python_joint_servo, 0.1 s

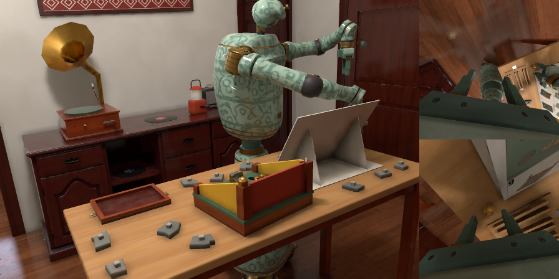R joints 79 1 -98 68 103 -90 145, 483 31 50, 0 0 -100, -75 -66 0, 54. L joints 94 69 -68 120 151 -137 -53, 390 322 323, 0 0 -100, 37 -93 0, 62. Torso joints 337. Base. Camera 731 -1596 555, -50 82 -29, 86 51 -6
right.servo_j([1.379, 0.019, -1.715, 1.179, 1.796, -1.573, 2.532])
right.gripper.move(0.054)
left.servo_j([1.645, 1.199, -1.187, 2.100, 2.638, -2.391, -0.932])
left.gripper.move(0.062)
torso.move(0.337)
base.move(0.000, 0.000, 0.000)

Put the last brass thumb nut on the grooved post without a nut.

right.servo_j([1.338, 0.009, -1.721, 1.131, 1.754, -1.535, 2.491])
